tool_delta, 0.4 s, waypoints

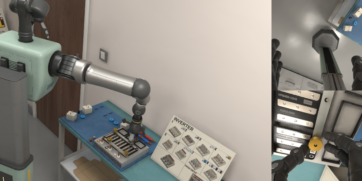R 145 1150 1421, 0 100 -1, 45 1 90, 27, tips 0 -23 145, 23 22 147, 0 22 146, -23 102 130. L -523 692 1795, 0 100 0, 94 0 -33, 126, tips 0 76 145, 23 -74 147, 0 -74 147, -23 -74 147. Base. Camera 1239, 7 49 87, 99 -14 0

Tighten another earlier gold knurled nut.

R500503500500500464489t500506500i500493500m500496501r500500500 L500500500 B500500500
